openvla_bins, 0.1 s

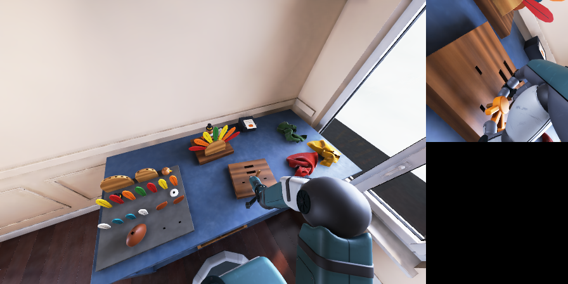R 241 265 821, 25 54 80, -19 -79 59, 24, tips 16 19 107, 17 70 108, 6 45 63. Base. Head 70 50. Camera 855, 0 -64 -77

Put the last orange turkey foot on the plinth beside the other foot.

127 129 129 129 128 127 22 128 128 128 128 128 128 128 128 128 128 128 128 128 128
